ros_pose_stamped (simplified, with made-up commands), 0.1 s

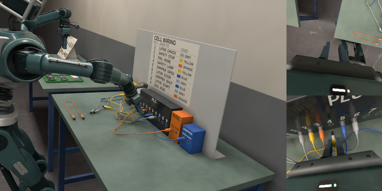R 620 -207 60, 50 -1 -87, 0 -100 1, 13. L 328 360 314, 0 0 -100, 0 -100 0, 28. Base. Camera -56 -1381 572, 48 83 -29, 88 -47 11
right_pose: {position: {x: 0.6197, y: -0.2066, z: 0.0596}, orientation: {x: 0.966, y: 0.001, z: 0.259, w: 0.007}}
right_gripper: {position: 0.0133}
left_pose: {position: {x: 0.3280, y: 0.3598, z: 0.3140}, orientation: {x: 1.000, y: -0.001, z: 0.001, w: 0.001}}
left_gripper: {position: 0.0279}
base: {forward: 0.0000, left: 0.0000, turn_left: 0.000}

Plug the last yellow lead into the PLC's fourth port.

right_pose: {position: {x: 0.6270, y: -0.2067, z: 0.0606}, orientation: {x: 0.966, y: 0.002, z: 0.259, w: 0.007}}
right_gripper: {position: 0.0004}
left_pose: {position: {x: 0.3279, y: 0.3598, z: 0.3142}, orientation: {x: 1.000, y: -0.001, z: 0.001, w: 0.001}}
